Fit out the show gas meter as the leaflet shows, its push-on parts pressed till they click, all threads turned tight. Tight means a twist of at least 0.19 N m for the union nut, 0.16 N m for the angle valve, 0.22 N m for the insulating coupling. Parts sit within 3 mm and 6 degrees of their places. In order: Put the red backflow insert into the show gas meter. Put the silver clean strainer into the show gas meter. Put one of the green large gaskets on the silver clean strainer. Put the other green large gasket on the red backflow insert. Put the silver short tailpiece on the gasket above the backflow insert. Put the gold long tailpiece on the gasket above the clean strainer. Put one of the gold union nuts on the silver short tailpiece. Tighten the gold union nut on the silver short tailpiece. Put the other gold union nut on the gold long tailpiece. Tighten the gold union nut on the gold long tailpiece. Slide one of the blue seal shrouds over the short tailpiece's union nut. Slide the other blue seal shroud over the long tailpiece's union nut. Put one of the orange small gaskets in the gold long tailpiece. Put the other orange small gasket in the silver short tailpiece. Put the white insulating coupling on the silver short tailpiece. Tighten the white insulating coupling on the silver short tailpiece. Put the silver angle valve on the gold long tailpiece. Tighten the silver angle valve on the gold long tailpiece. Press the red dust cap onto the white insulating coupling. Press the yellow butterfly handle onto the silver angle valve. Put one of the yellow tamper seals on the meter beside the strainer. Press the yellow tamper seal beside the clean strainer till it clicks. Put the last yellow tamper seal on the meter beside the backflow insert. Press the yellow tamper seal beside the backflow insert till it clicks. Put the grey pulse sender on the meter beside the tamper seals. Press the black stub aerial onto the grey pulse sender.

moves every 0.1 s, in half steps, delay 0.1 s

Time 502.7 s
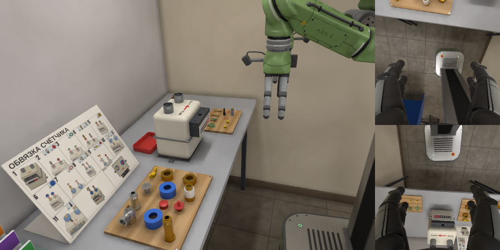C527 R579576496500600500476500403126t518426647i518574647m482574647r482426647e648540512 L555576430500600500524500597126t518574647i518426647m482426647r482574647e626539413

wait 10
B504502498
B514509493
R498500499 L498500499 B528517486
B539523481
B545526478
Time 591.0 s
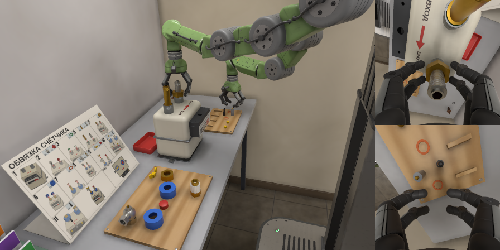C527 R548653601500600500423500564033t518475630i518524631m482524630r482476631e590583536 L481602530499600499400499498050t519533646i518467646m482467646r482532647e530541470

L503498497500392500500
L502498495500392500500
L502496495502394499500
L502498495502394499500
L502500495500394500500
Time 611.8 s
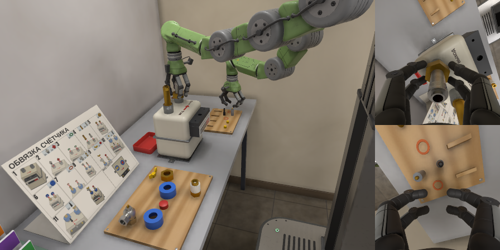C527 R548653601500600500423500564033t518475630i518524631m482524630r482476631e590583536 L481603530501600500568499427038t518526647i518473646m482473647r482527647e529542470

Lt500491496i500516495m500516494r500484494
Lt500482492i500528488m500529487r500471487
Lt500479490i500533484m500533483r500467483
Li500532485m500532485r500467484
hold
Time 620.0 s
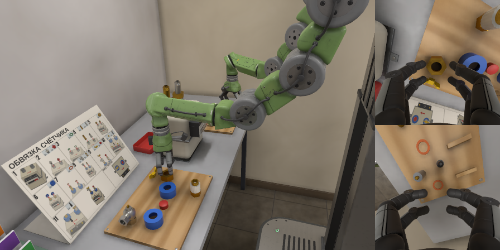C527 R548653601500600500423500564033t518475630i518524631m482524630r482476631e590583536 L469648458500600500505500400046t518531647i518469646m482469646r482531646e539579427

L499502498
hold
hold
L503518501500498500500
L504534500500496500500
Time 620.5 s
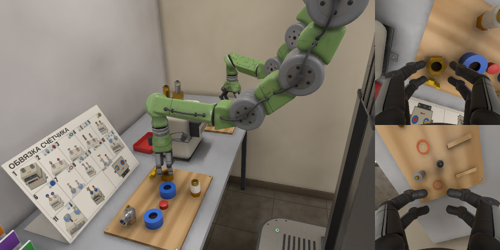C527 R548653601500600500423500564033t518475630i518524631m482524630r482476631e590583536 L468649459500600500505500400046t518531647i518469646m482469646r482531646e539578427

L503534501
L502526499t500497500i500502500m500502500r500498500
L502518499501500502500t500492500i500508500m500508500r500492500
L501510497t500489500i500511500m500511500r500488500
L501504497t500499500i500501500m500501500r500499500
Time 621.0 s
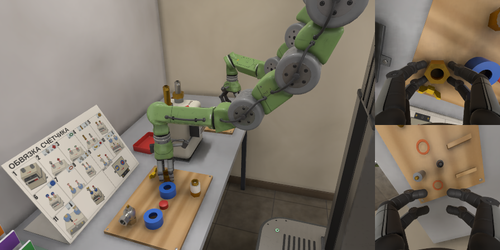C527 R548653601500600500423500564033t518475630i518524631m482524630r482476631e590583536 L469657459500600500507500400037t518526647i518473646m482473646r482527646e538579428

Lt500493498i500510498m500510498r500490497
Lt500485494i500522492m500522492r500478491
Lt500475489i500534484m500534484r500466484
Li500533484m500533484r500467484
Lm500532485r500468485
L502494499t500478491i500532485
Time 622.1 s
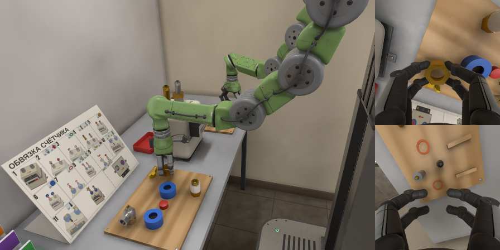C527 R548653601500600500423500564033t518475630i518524631m482524630r482476631e590583536 L469649459500600500510500400026t519520645i518478645m482478645r482521645e540579427

L502406510499466498500
L502404514499464498500
L501404517499464498500
L502406521499464498500
L502406525499462498500
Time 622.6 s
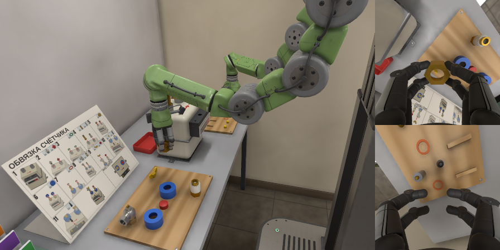C527 R548653601500600500423500564033t518475630i518524631m482524630r482476631e590583536 L469624462499600500539500408026t519520645i518478645m482478645r482521645e538574429

L502408532500462500500
L502408536500462500500
Re498500501 L503412538499464498500e481432527
Re498502501 L504414542499464498500e484418528
Re500502500 L504418546500464500500e486418529
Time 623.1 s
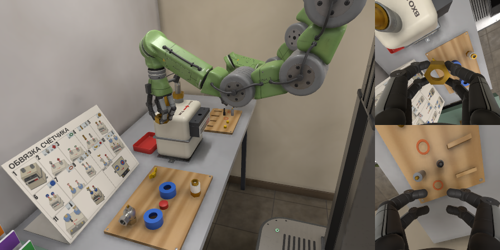C527 R548653601500600500423500564033t518475630i518524631m482524630r482476631e590583536 L469599472500600500568500427026t519520645i518478645m482478645r482521645e533562435

Re496500502 L504420552502464499500e485422532
Re495498504 L505424559502464499500e485424537
Re495498504 L506430562500464500500e484426541
L507440569500464500500e486432545
Re498494501 L506452573502466499500e485444547
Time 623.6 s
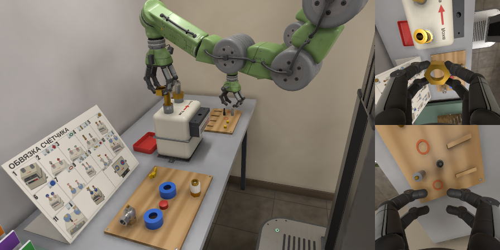C527 R548653601500600500423500564033t518475630i518524631m482524630r482476631e590583536 L470579487500600499589499454026t519520645i518478645m482478645r482521645e530541444

L506476567503474501500e485470543
L504500552501486502500
L503526533501494502500
L503544518
L502550506
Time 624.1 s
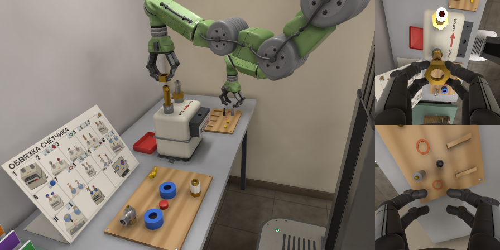C527 R548653601500600500423500564033t518475630i518524631m482524630r482476631e590583536 L471575504500600499596499473026t519520645i518478645m482478645r482521645e527533455

L501542497
L502524495
hold
hold
hold
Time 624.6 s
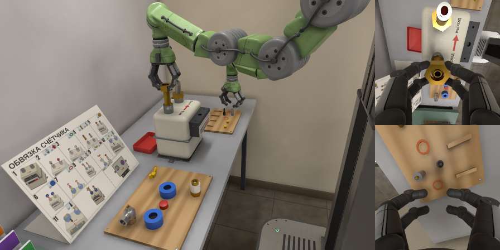C527 R548653601500600500423500564033t518475630i518524631m482524630r482476631e590583536 L471584505500600499596500473026t519520645i518478645m482478645r482521645e528540455

hold
Lt499479491i501532485m501532486r501468485
L503500497i501532485m501532486r501468486
L503502497499500498500i501532485m501532485r501468485
L504506498i501532485m501532485r501468485
L503506497i501532485m501532485r501468485
L503508497i501532485m501532485r501468485
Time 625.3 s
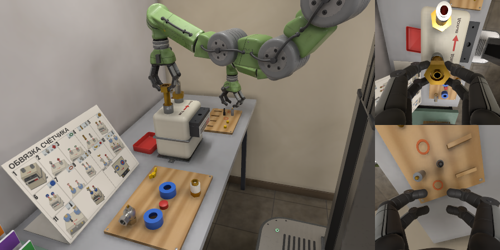C527 R548653601500600500423500564033t518475630i518524631m482524630r482476631e590583536 L472585505501600499596499473026t519520645i518478645m482478645r482521645e527540455

L503510497i502532485m502532485r502468485
L503514497i502532485m502532486r502468486
L501498497i502532485m502532486r502468486
Li502532485m502531486r502468486
Li502532485m502532485r502468485
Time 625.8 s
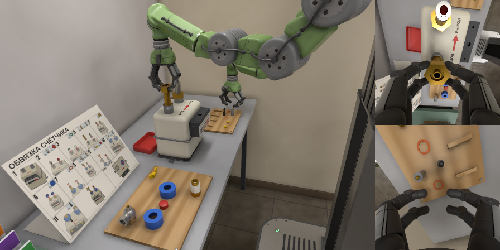C527 R549653601500600500423500564033t518475630i518524631m482524630r482476631e590583536 L472585505501600499596499473026t519520645i518478645m482478645r482521645e527541455

Li502532485m502532485r502468485
Li502532485m502532485r502468485
Li502532485m502532485r502468485
L503496497i502532485m502532485r502468485
L503492497i502532485m502532485r502468485
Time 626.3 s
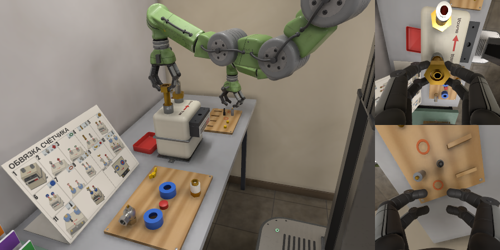C527 R548653601500600500423500564033t518475630i518524631m482524630r482476631e590583536 L472585505501600499596499473026t519520645i518478645m482478645r482521645e527541455

L501490497i502532485m502532485r502468485
Li502532485m502532485r502468485
Li502532485m502532485r502468485
Li502532485m502532485r502468485
Li502532485m502532485r502468485
Li502532484m502532485r502468485
L502498495i502532484m502532485r502468485
Li502532485m502532485r502468485
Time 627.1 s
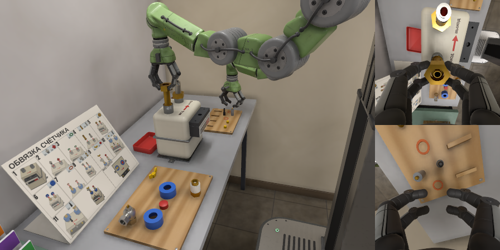C527 R548653601500600500423500564033t518475630i518524631m482524630r482476631e590583536 L472584505501600499596499473026t519520645i518478645m482478645r482521645e527540455

L504500494i502532485m502532485r502468485
Li502532485m502532485r502468485
L503500497i502532485m502532485r502468485
L501502497i502532485m502532485r502468485
L501506497t499479491i502532485m502532485r502468485
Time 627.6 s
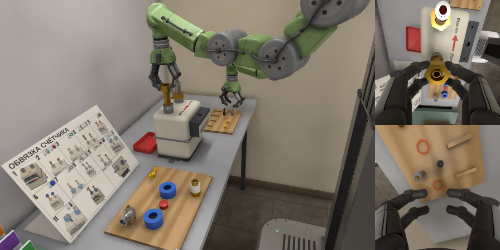C527 R548653601500600500423500564033t518475630i518524631m482524630r482476631e590583536 L472585504501600499596499473026t519520645i518478645m482478645r482521645e528540455

L501506497i502532485m502532485r502468485
L503506497i502532485m502532485r502468485
L503508497i502532485m502532485r502468485
L503510497i502532485m502532485r502468485
L503508497i502532485m502532485r502468485
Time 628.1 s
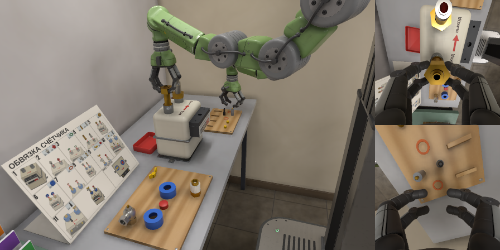C527 R548653601500600500423500564033t518475630i518524631m482524630r482476631e590583536 L472587504501600499596499473026t519520645i518478645m482478645r482521645e528542455

L501508497i502532485m502532485r502468485
L501510497i502532485m502532485r502468485
L501508497i502532485m502532485r502468485
L503508497i502532485m502532485r502468485
L503510497i502532485m502532485r502468485
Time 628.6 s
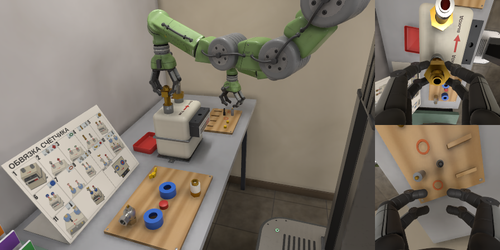C527 R548653601500600500423500564033t518475630i518524631m482524630r482476631e590583536 L472590505501600499596499473026t519520645i518478645m482478645r482521645e528544455

L502510495i502532485m502532485r502468485
L502508495i502532485m502532485r502468485
L501508497i502532485m502532485r502468485
L501508497i502532485m502532485r502468485
L501508497i502532485m502532485r502468485
